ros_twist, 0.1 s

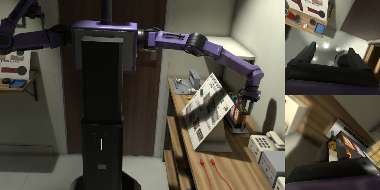R -148 -766 138, 0 -1 -100, 64 76 -1, 25. L 257 449 453, 41 14 -90, 20 -98 -7, 94. Base. Camera -1521 -147 828, 91 -4 -41, -2 -100 5

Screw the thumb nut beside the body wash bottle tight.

right_twist: {linear: {x: 0.000, y: 0.000, z: 0.000}, angular: {x: 0.00, y: -0.04, z: -2.02}}
right_gripper: {position: 0.000}
left_twist: {linear: {x: 0.000, y: 0.000, z: 0.000}, angular: {x: 0.00, y: 0.00, z: 0.00}}
left_gripper: {position: 0.094}
cmd_vel: {linear: {x: 0.000, y: 0.000}, angular: {z: 0.00}}
